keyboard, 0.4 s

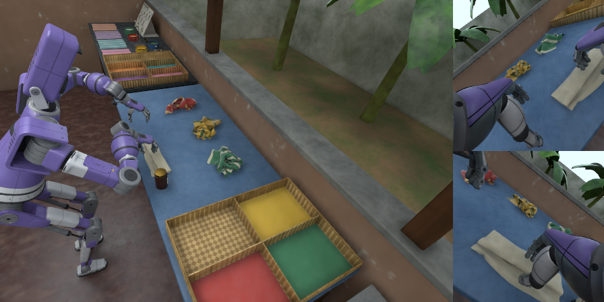R -335 961 1044, 6 100 4, 87 -7 49, 36, tips 15 21 125, 21 72 126, 4 72 125, -13 73 122. L -426 902 1237, 0 100 0, -98 0 -21, 77, tips 15 -1 124, 20 -93 125, 4 -93 125, -13 -93 122. Base. Camera 1025, 7 66 75, 99 -11 0

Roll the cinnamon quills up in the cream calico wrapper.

R> a5 f18 s2 z41 thumb 0 -14 0 index 0 14 0 middle 0 14 0 ring 0 16 0
